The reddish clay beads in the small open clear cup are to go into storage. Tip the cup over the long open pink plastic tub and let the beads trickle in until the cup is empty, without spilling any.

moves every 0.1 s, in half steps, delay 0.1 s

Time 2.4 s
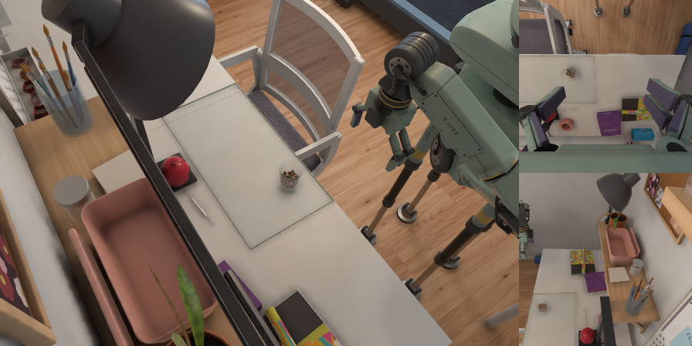C557 R569683390500600500555500416120e630666340

hold
R494504502504494500500
R482512503510488501500
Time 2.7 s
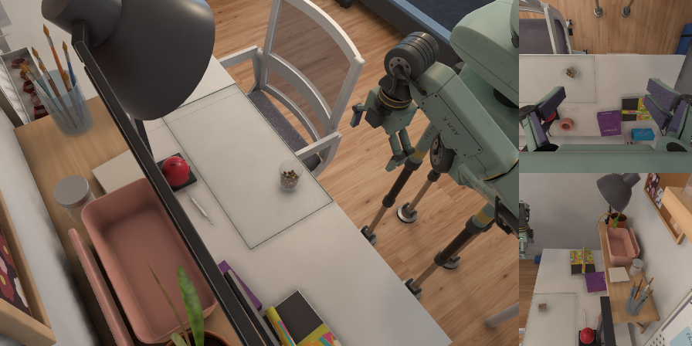C557 R569683390500600500555500417120e630666340

R470522504518476503500
R457534507528462504500
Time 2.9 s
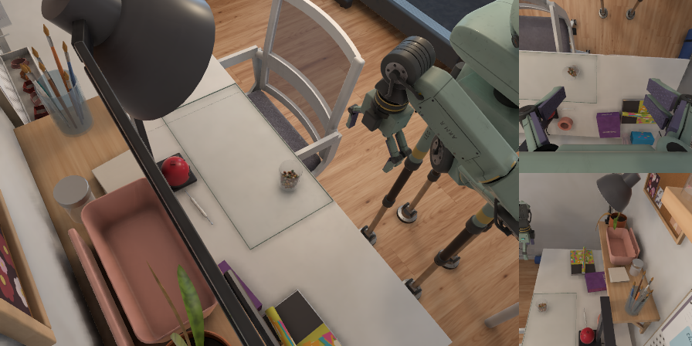C557 R567685390499600505560504420120e630667340

R451544508536452505500e510542473
R447556510544444503500e503570458
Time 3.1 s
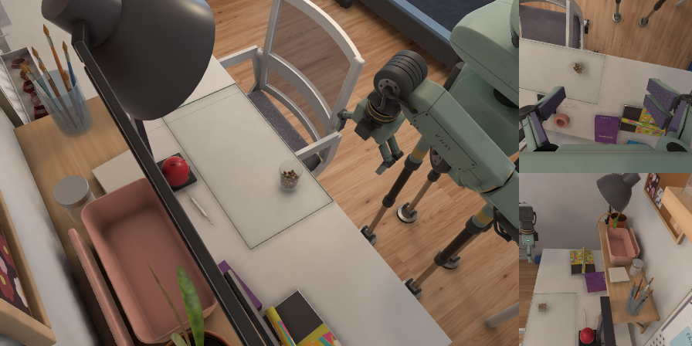C557 R562689391497599515571513431120e631669338

R451564512548440502500e515580455
R457568515552438498500e535578461
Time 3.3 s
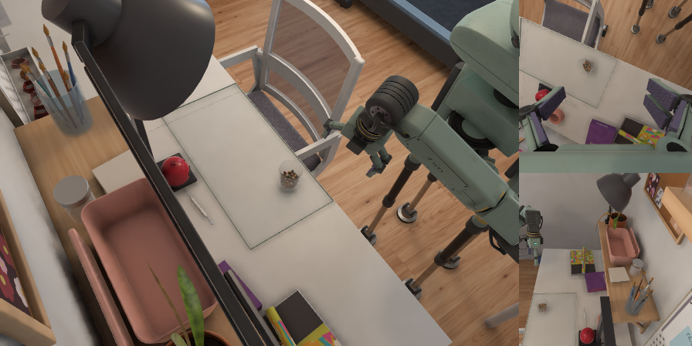C557 R555697393489594534586525457120e632680332

R463570515552440496500
R467576515556442496500
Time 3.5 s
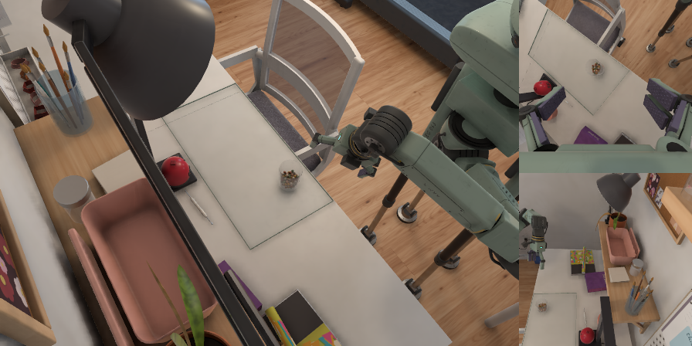C557 R552703394484588545593529476120e634683330

R471580516557446494500
R475584518559448492500
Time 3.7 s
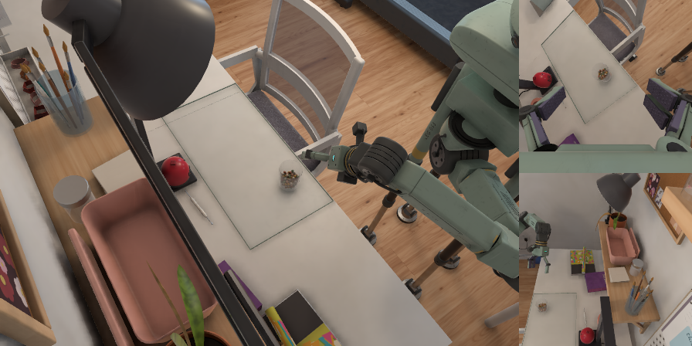C557 R549711396475578557596530501120e639693327

R474594520561452491500e563608487
R476602520563454491500
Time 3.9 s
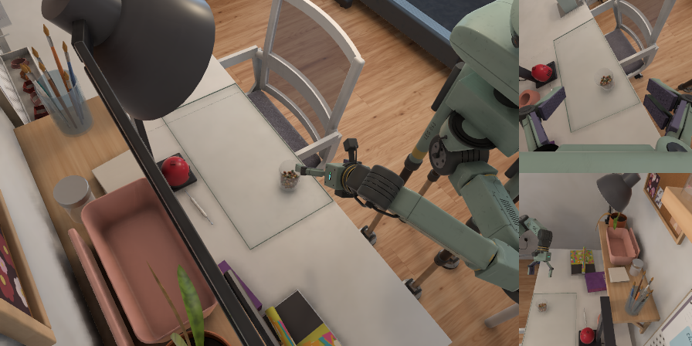C557 R546720398466566567594523525120e645703324

R478602520557462492500
R480596521549470494500
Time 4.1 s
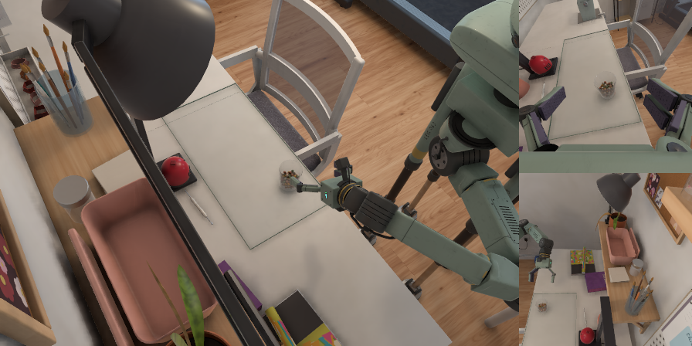C557 R543731400457551574589512544120e651715324

R485580517532480496500
R491556513
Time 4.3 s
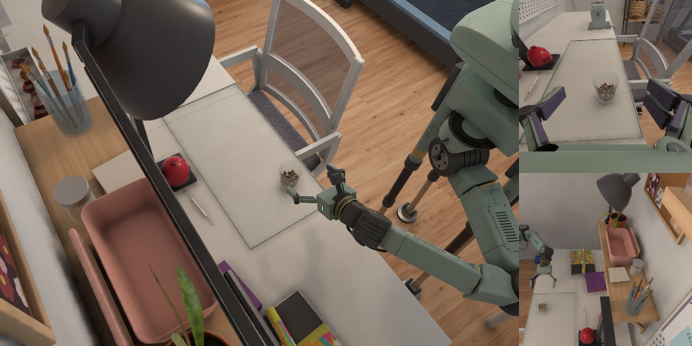C557 R541741402451539578585502553120e655728325

R495532508502498500500
R498514504
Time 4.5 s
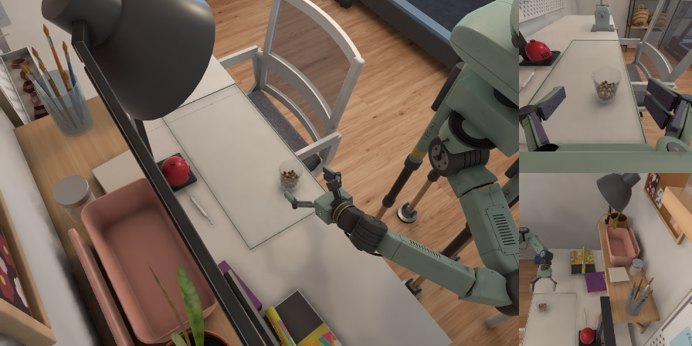C557 R540746404449537578584500555120e656734326

R500506500
hold
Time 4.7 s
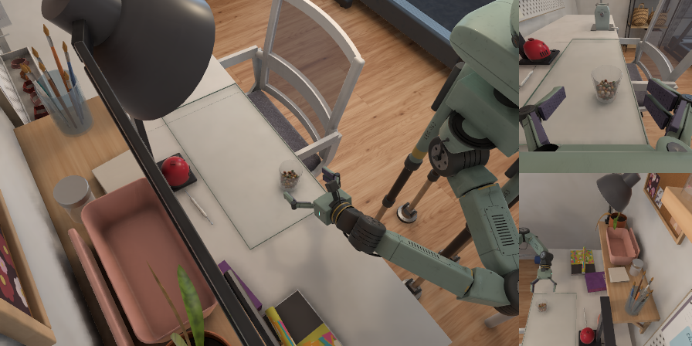C557 R540747404449537578584500555120e656734326

hold
hold
R496506506
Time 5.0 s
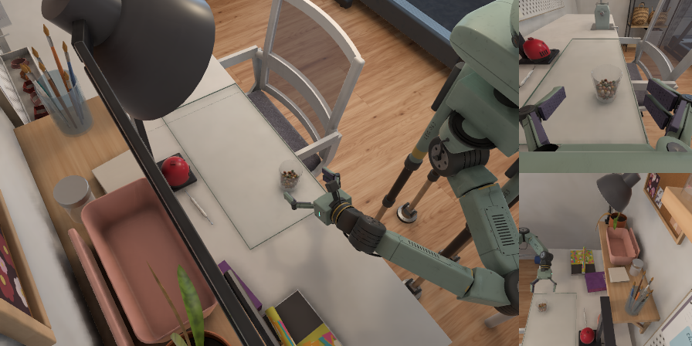C557 R540747404449537578584500555120e656734326

R493516512
R488526519
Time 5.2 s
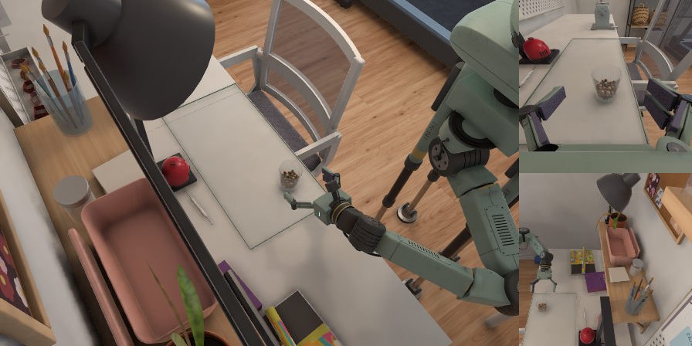C557 R540748404449537578584500555120e655734326

R486532527500500498500
R481534533
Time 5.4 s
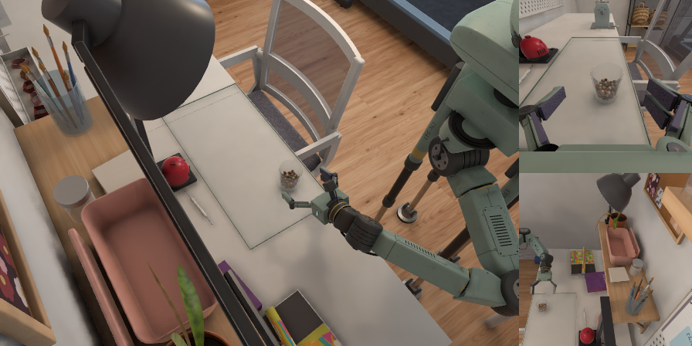C557 R539750406449537578584500555120e654735325

R479534535498500500476
R479532533
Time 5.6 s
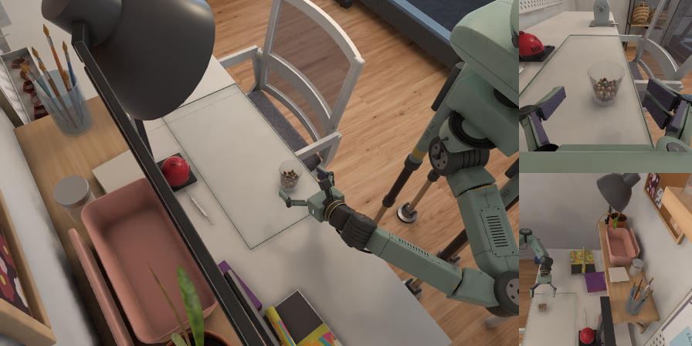C557 R536755410450538578584500555120e648735324

R480528531
R482522531
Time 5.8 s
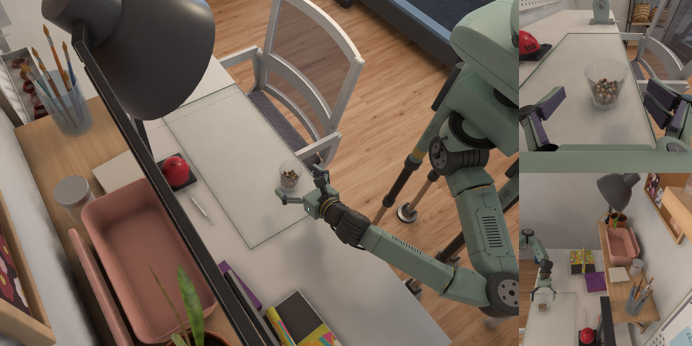C557 R534757413450538578584500554120e646735324

R484518529
R486512521
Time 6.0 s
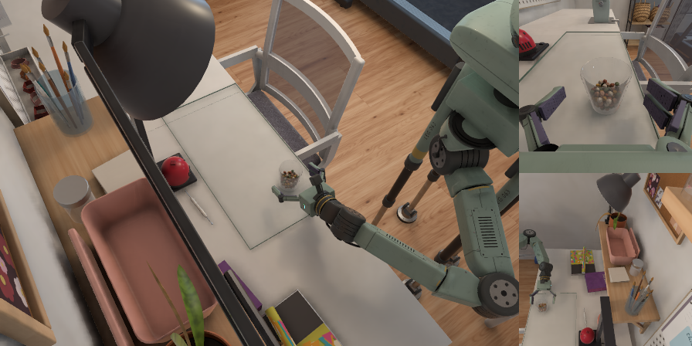C557 R532760416450538578584500554118e642735324

R491508511
R496504506
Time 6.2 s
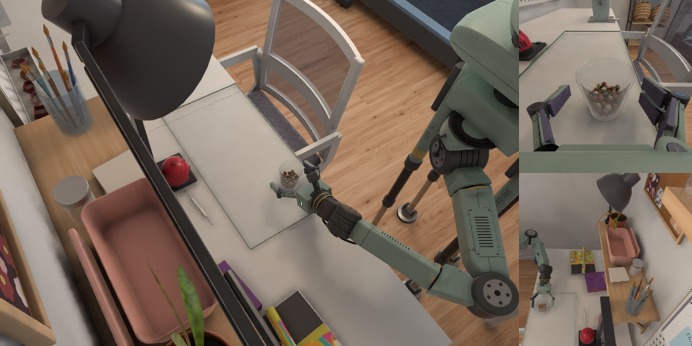C557 R531761419449538578584500555104e639734324

hold
hold
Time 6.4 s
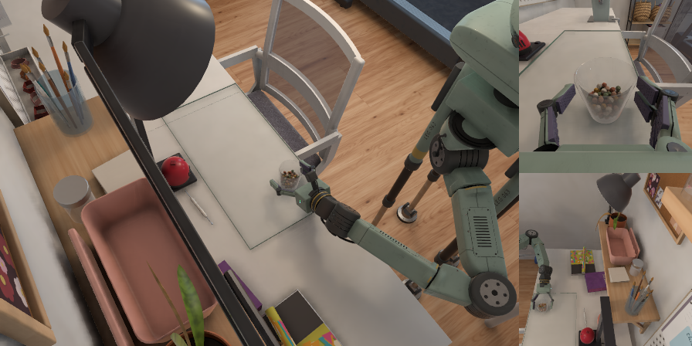C557 R530762419449538577584500555096e638734324

R500500500500500500460
R500500500500500500460
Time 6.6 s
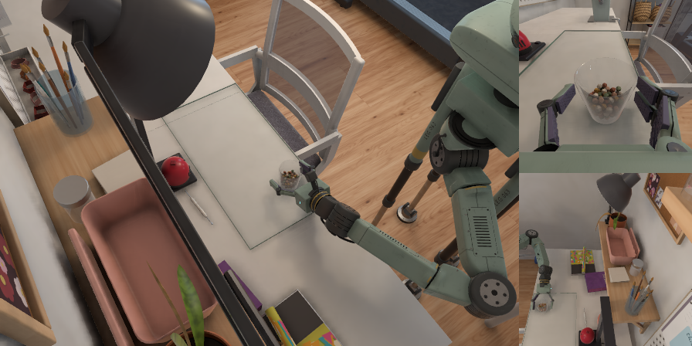C557 R530762419449538577584500555096e637733324

R500500500500500500460
R500498500500500500460
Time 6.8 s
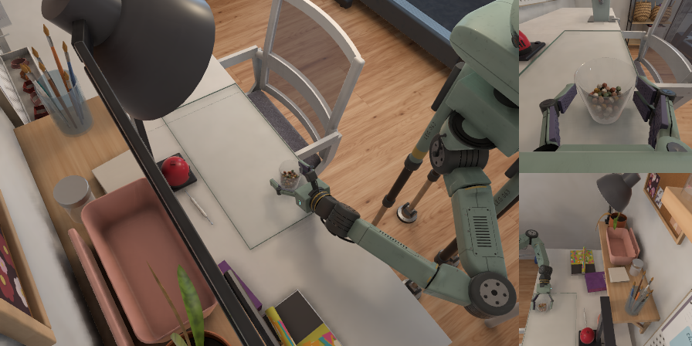C557 R530762419449538577584500555085e637733324

R500498500500500500463
hold
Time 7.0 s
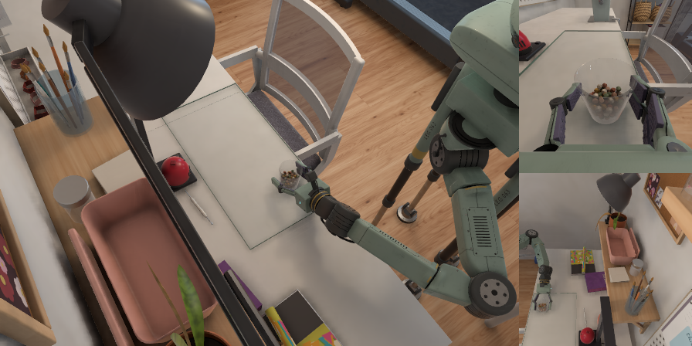C557 R530762419449538577584500555072e637733324

hold
hold
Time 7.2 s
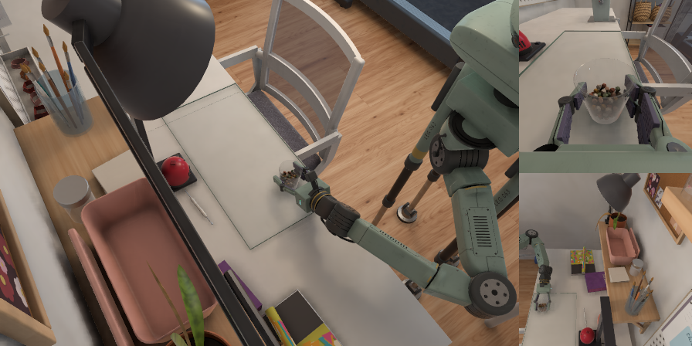C557 R530761419449538577584500555061e637733324

hold
hold
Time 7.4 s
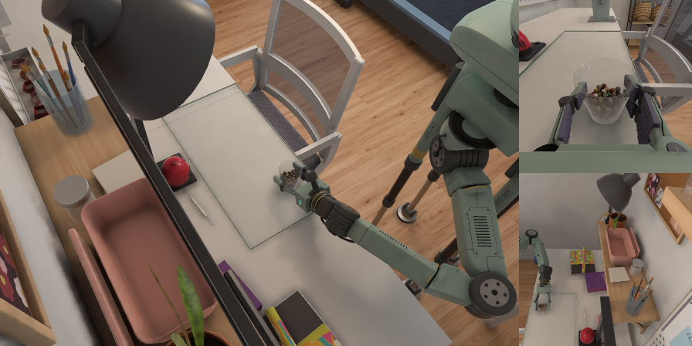C557 R530761419449538577584500555060e637733324

hold
R500492500
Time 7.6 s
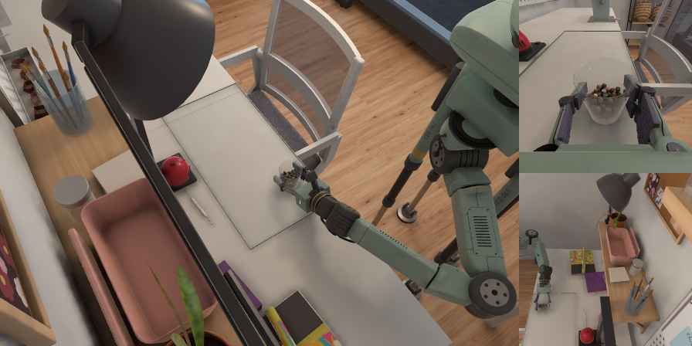C557 R530761419449538577584500555060e637733324

R500482500
R502468500e500474496
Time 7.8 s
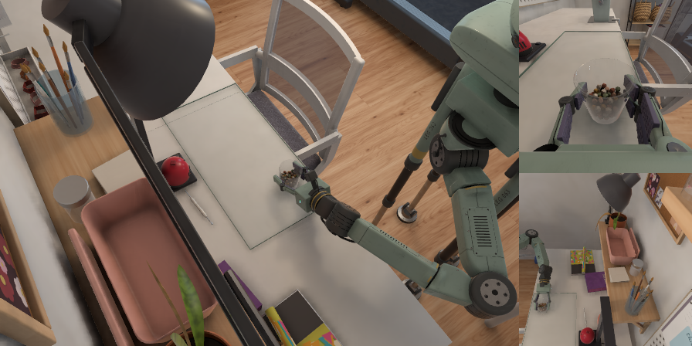C557 R530760419449538577584500555060e637732323

R502456502
R500448502
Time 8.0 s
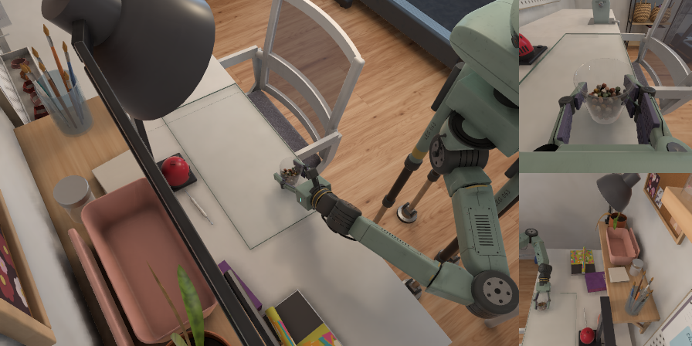C557 R530757419449538577584500555060e637731323

R500450502
R500462500
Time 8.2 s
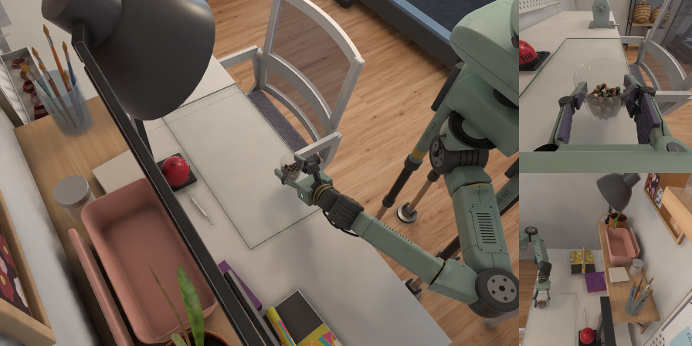C557 R530751420449538577584500555060e637727323

R500474500
R498488500
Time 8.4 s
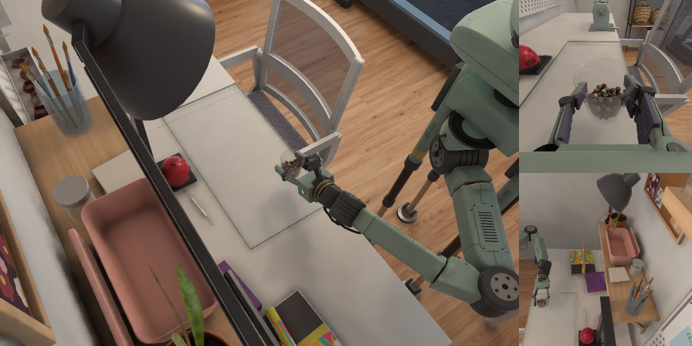C557 R530747420449538577584500555060e637724323

hold
hold
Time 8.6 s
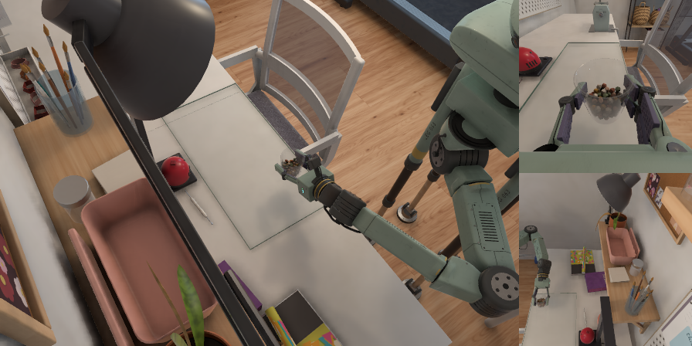C557 R530747420449538577584500555060e637724323

hold
R502484498
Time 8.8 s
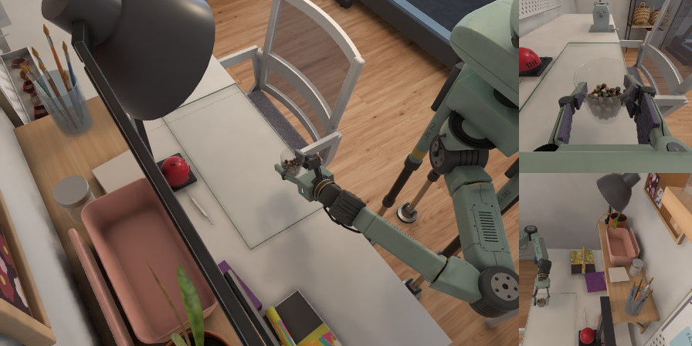C557 R530747420449538577584500555060e637724323

R502466494
R501446490500496500500
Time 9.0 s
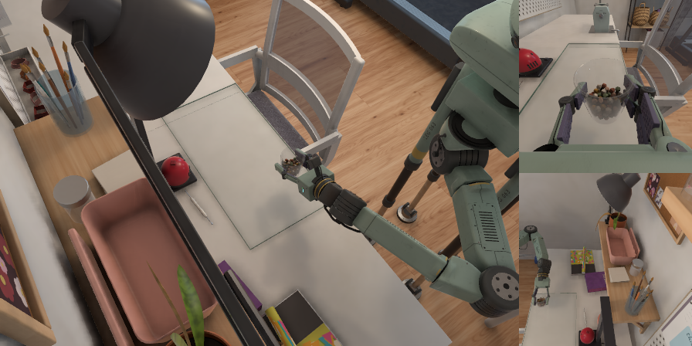C557 R530743419449538577584500555060e637722322

R497432488500494500500
R495414482500490500500
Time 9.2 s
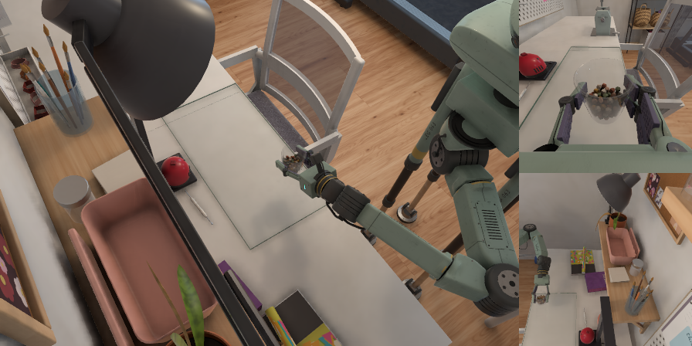C557 R530738418448538576583500556060e638720322

R490400475502486500500
R484396469502482500500
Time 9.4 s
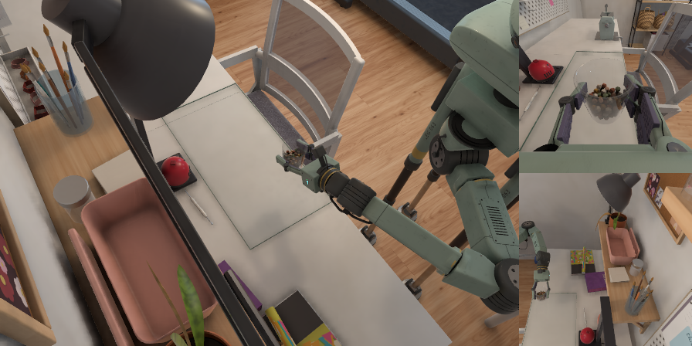C557 R529726415444538573579500561060e640711323

R479398464500478500500
R475402462500476502500
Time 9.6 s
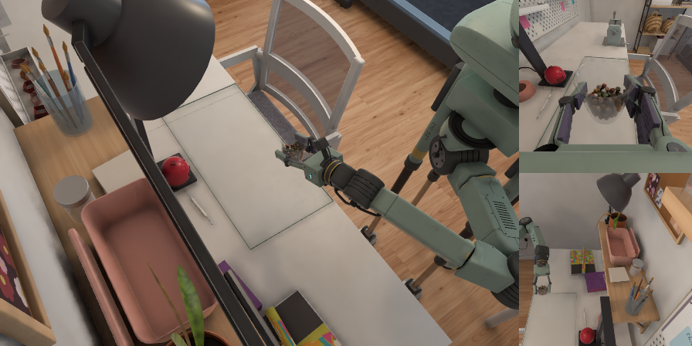C557 R528718413440539570576500565060e641706323

R471402458500474502500
R467406455502472502500
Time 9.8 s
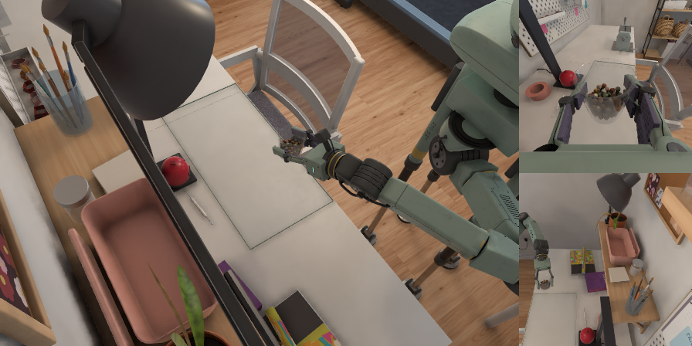C557 R524705407432539563568500573060e645693327

R464404451502468502500
R460408449500466500500e515416539
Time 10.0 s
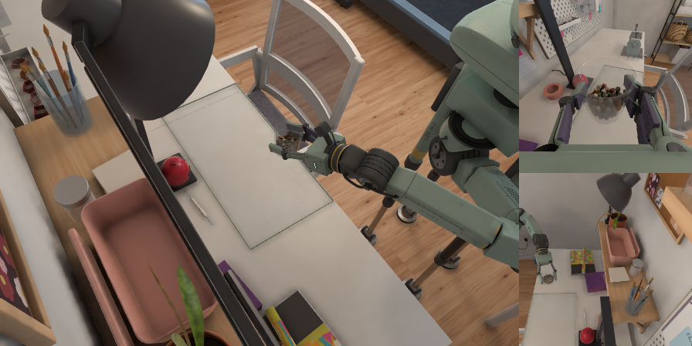C557 R520695402426538555559500581060e647684330

R458408447500466500500e502434532
R454412444500466502500e490448527
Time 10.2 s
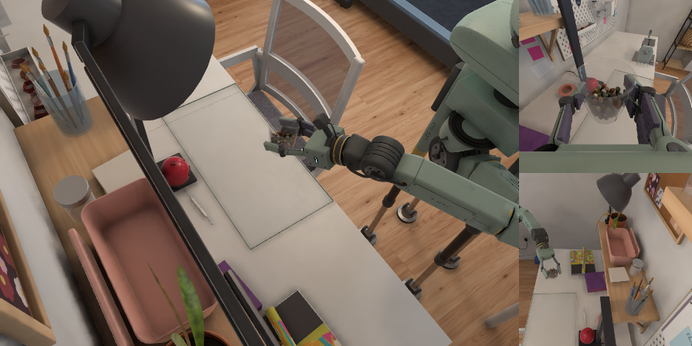C557 R516685396419538545549500587060e647676334

R452418444500466502500e480456523
R448420444500464502500e470462522
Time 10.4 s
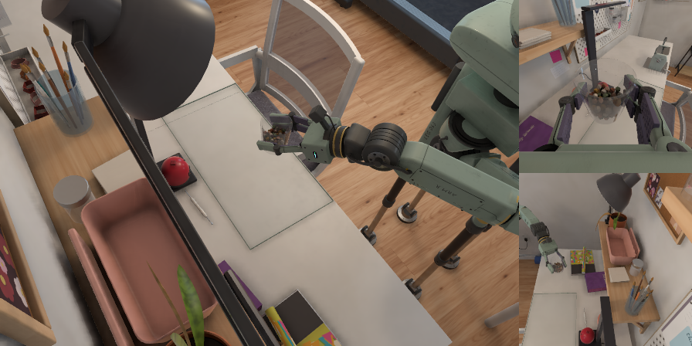C557 R512678392416538538541500591060e647674335

R444420440500464502500e458468519
R444424440498464500500e449476514
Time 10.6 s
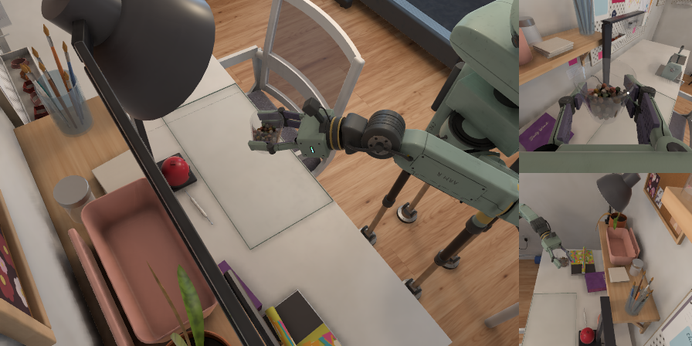C557 R507670386411538527529500596060e643670337

R443426435498464500500e437484511
R439434433500464502500e427494508
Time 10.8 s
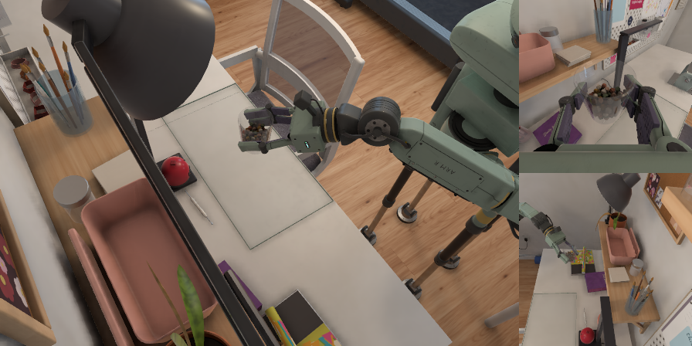C557 R501662380409539515517500599060e638668339

R433440431500466502500e417504506
R431448431498470502500e407512507
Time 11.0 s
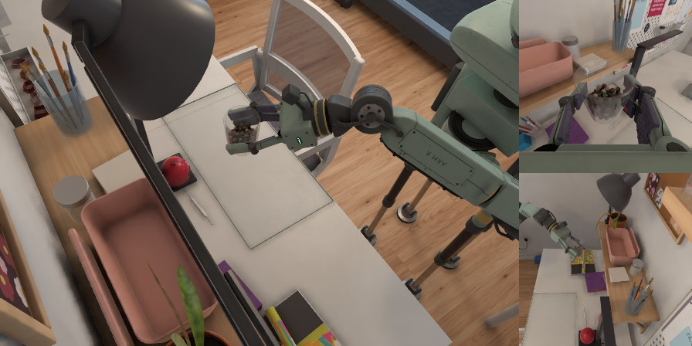C557 R494655372408538504504500600060e630667339

R427454428498472502500e399520510
R427464426500474502500e399528514
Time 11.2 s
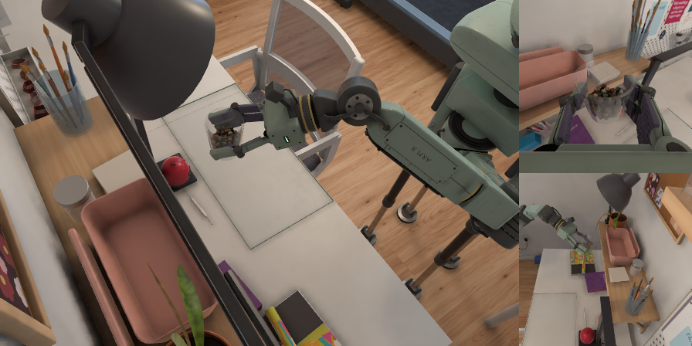C557 R487649365408538494494500600060e620668340

R425470426500478500500e396534520
R431482435498484500500e404536523
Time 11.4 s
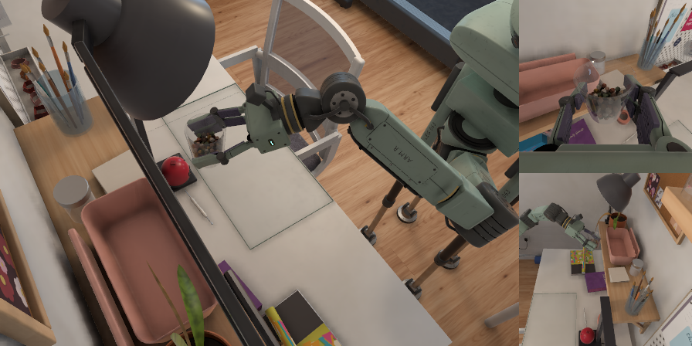C557 R479645357409538487485500599060e610671342

R440494445498490500500e418536522
R455502460498494502500e443532516
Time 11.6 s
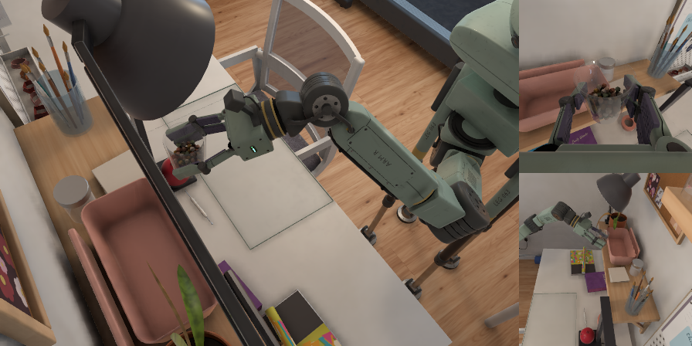C557 R471643350410538482480500598060e595676346

R468506473e463520511
R483504487
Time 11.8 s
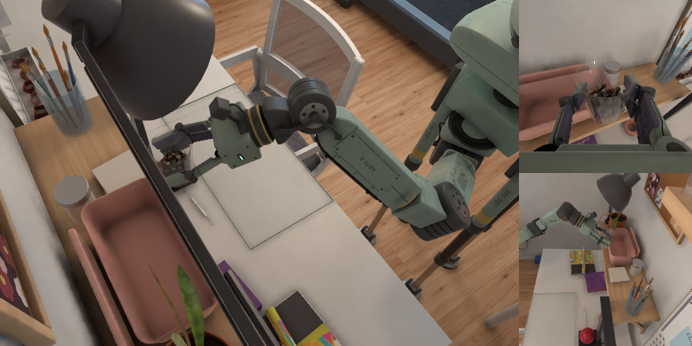C557 R468643347410538481479500598060e592678346

R492500493
hold
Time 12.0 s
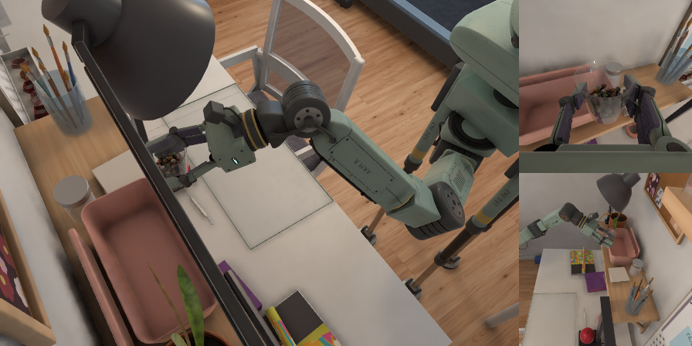C557 R467643346410538480479500598060e590679347

R498502500
hold
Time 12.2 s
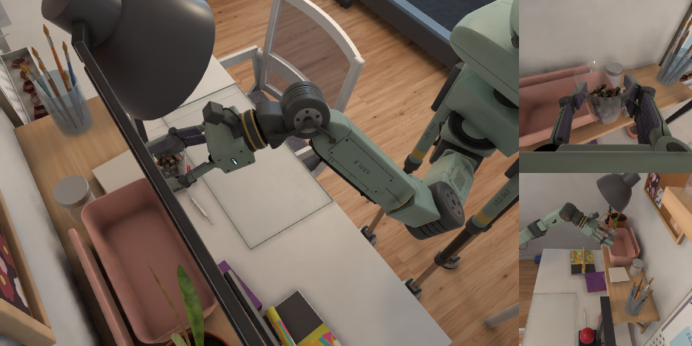C557 R466644346409538480479500598060e590679347

hold
hold
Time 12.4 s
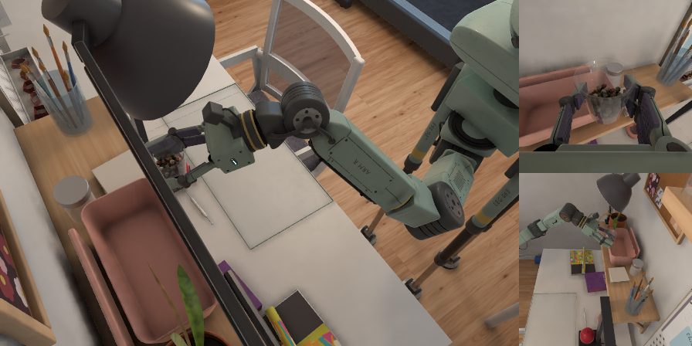C557 R466644346409538480479500598060e590679347

hold
R492500495506496500500
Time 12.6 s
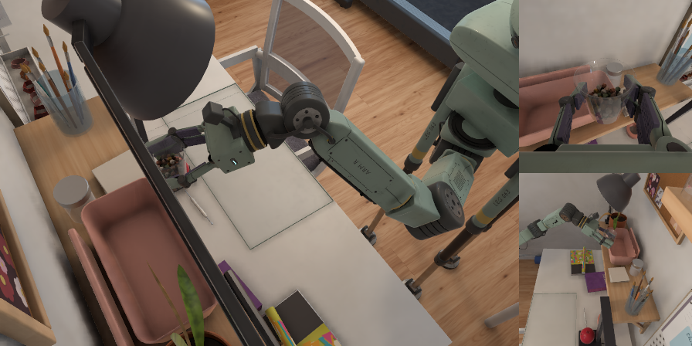C557 R466644346409538480479500598060e590679347

R481500488514492503500
R469502484523490508500
